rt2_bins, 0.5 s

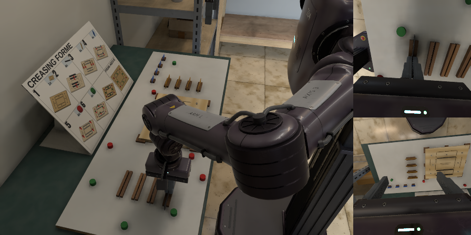R 393 -207 338, 0 0 -100, 0 100 0, 110. L 419 298 40, 0 0 -100, 100 0 0, 1. Base. Camera 295 738 733, 16 -72 -68, -98 -22 0

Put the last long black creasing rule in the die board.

0 128 128 128 128 128 128 0 128 127 127 128 128 128 255 128 128 128
